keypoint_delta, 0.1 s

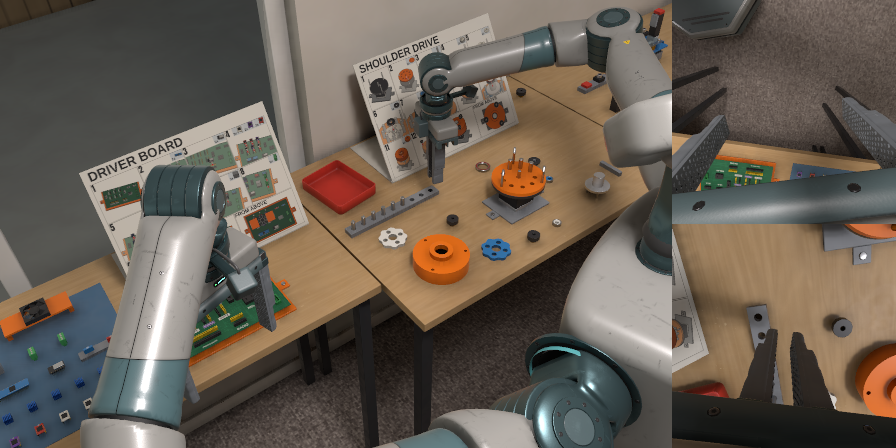R 154 959 1228, 1 100 0, 29 0 -96, 16. L -191 688 534, 0 100 0, -64 0 -77, 128. Base. Camera 1046, -5 66 75, 100 8 0

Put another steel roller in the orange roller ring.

R438531491500499503497500502 L500500500 B500500500
